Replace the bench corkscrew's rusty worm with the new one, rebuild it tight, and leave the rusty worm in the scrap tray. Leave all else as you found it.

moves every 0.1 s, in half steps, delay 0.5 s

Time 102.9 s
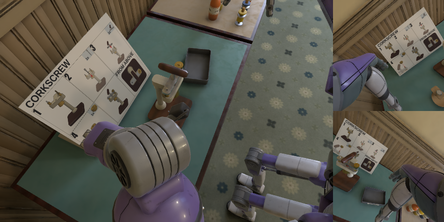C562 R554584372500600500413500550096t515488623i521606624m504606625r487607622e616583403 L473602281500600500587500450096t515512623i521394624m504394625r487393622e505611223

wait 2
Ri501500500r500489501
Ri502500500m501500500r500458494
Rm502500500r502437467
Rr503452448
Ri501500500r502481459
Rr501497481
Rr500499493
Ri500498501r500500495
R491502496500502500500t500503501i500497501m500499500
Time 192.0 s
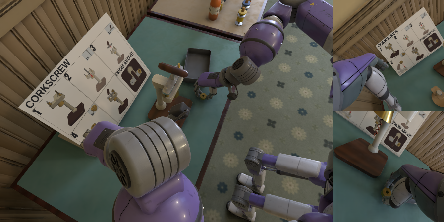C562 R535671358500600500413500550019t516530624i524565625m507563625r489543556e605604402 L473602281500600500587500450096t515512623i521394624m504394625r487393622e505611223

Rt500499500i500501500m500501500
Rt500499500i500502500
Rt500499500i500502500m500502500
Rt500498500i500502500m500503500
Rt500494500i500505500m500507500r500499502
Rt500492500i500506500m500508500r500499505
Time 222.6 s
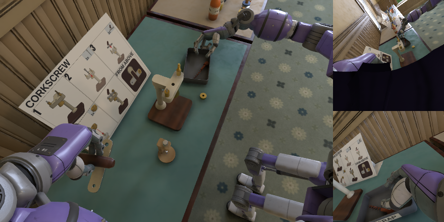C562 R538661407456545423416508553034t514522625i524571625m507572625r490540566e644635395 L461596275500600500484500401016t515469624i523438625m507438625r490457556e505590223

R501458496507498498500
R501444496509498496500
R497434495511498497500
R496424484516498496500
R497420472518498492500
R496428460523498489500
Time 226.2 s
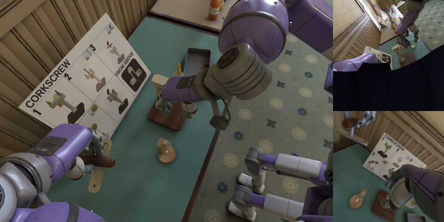C562 R502614305500600501411500545035t514522625i524571625m507572625r490540566e561573360 L461596275500600500484500401016t515469624i522438625m507438625r490457556e505590223

R500536500
R500528500
R498518500
hold
R500502500
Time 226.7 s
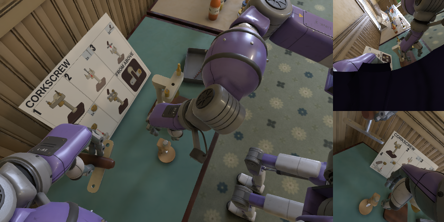C562 R496627299500600501410500544035t514522625i524571625m507572625r490540566e556580354 L461596275500600500484500401016t515469624i525439625m507437625r490457556e505590223

Lt505468486i496516494m498515493
hold
Rt501501500m500499500
R500504500
R500510500
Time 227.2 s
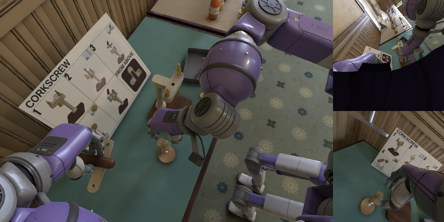C562 R496632299500600500410499544035t514522625i524571625m507572625r490540566e556582354 L461596275500600500484500401016t515469624i525439625m507437625r490457556e505590223

R500516500t500501500i499499500
R500520498t500502500i500498500m500499500
R500528498t500505499i500499500m499497499
R498532500t500502500i500499500m500498500
R498530500t500503500m500498500
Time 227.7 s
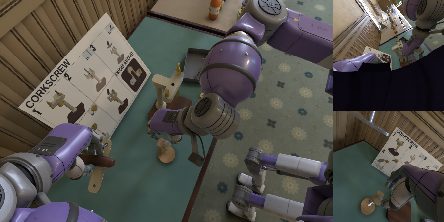C562 R496633299500600500410500544033t515523625i524571625m507571625r490540566e556582354 L461596275500600500484500401016t515469624i523438625m505438625r490457556e505590223

R500524498t500507498i499496499m500497499r500500498e498520501
R502518500t500499500i500499500m499500500r500500501
R500512502m500501500r500500501
hold
hold
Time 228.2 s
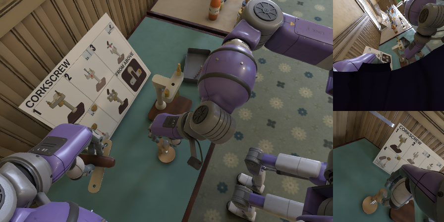C562 R496640299500600500410500544028t515526624i524569625m506568625r490540566e555586354 L461596275500600500484500401016t515469624i523438625m505438625r490457556e505590223

hold
Rt500505500i500496500m500496500
hold
Ri500496500m500496500
Rt500504500i500496500m500496500
Ri500496500m500496500
Rt500504500i500496500m500496500
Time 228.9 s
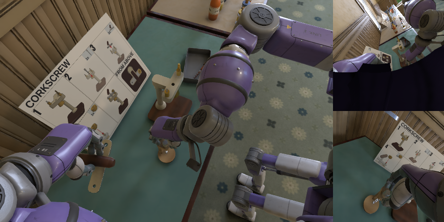C562 R496643299500600500410500544027t515526624i524568625m506568625r490540566e555589354 L461596275500600500484500401016t515469624i523438625m505438625r490457556e505590223

Rt500504500i500496500m500496500
Rt500499500i500496500m500498500
Rt500503499i500499499
Rt501510497i499497499m500496498r500500498 Lt503469486i498518493
Rt501517495i499495498m499494497r500500497
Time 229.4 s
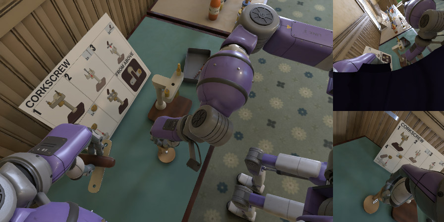C562 R496643299500600500410500544014t515532624i524561625m506561625r490540566e555588354 L461596275500600500484500401016t515469624i523438625m505438625r490457556e505590223

Rt501517494i498493497m499493496r500500497
Ri498492497m500492496r500500497
Rr500500497
R500496500m500492497r500500497
R500492500r500500497
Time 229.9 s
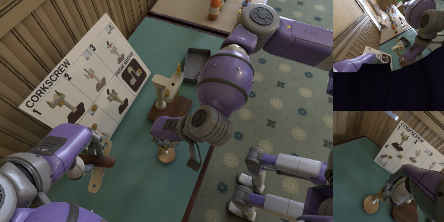C562 R496643299500600500410500544010t516534624i524559625m506560625r490540565e555588354 L461596275500600500484500401016t515469624i524438625m505438625r490457556e505590223

R502488500
R502484500t501515495r500501497
R500482500
R500480498
R500480498r500501499
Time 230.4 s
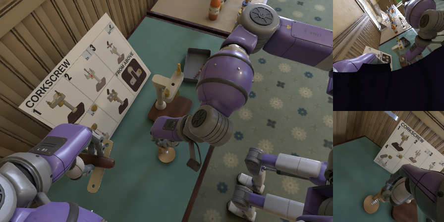C562 R496642299500600500410500544008t516536624i524559625m506559625r490540560e555588354 L461596275500600500484500401015t515469624i525439625m505438625r490457556e505590223

R500484498
hold
hold
hold
R500496500
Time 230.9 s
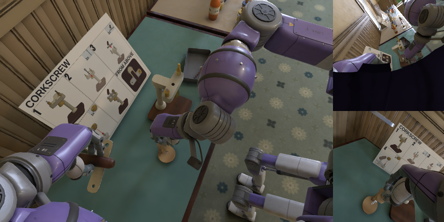C562 R496638299500600500410500544008t515536624i524559625m506559625r490541557e555586354 L461596275500600500484500401015t515469624i525439625m505438625r490457556e505590223

R500492500
R502484500 Lt505468486
R501478502
R500476500
R498474500
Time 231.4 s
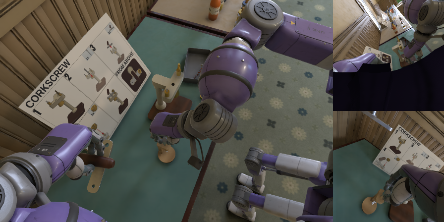C562 R496636299500600500410500544008t515536624i524559625m506559625r490542556e555585354 L461596275500600500484500401015t515469624i525439625m505438625r490457556e505590223

R500472500
R500472500
R501472502
R502472500
R500470500e505476495
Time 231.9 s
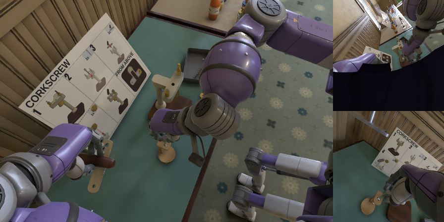C562 R496630299500600500410499544008t515536624i524559625m506559625r490542556e556582354 L461596275500600500484500401015t515469624i525438625m505438625r490457556e505590223

R498470500e508466494
R498470500
R498470500
R498474500
R500478502
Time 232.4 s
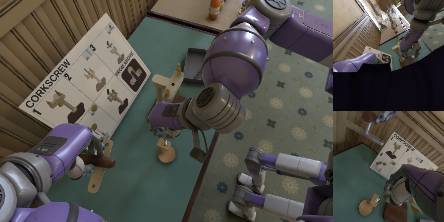C562 R496623299500600500410499544008t515535624i524559625m506559625r490542556e557577353 L461596275500600500484500401015t515469624i525438625m505438625r490457556e505590223

R501484502
R501488502
Li496518493
hold
hold
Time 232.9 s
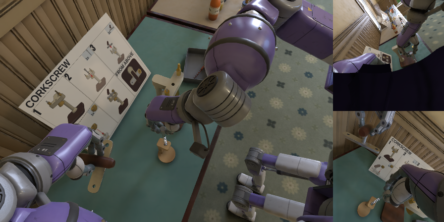C562 R495615299500600500410500544008t515536624i524559625m506559625r490542556e558572352 L461596275500600500484500401015t515469624i525438625m505438625r490457556e505590223

R502496500
R503490503t500515495r500501500
R505480505e512476501
R504470507e516462500
R506460510
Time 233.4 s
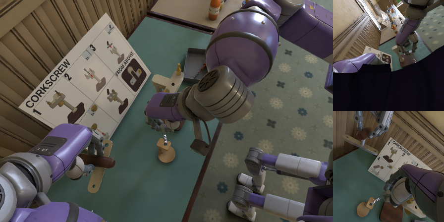C562 R496614299500600500410500544008t515536624i524559625m506559625r490542556e559571352 L461596275500600500484500401015t515469624i524438625m505438625r490457556e505590223

R507456512
R511456523
R514456534e517490525
R520460544
R524468551
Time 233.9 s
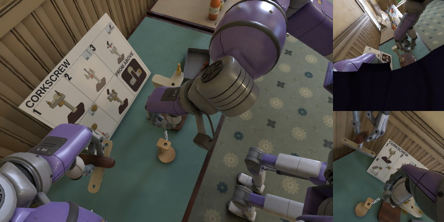C562 R497607301499600500410499544008t515535624i523559625m506559625r490543556e561565353 L461595275500600500484500401015t515469624i524438625m505438625r490457556e505590223

R527472558
R529474559
R528474561
R524476562
R516480562
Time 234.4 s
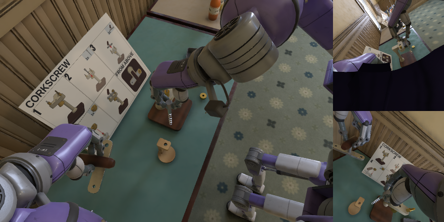C562 R501597311499600500410499544008t515535624i523559625m506559625r490543556e567562361 L461596275500600500484500401015t515469624i524438625m505438625r490457556e505590223

R506484559
R494492558
R486498556
R482504549
R482506539
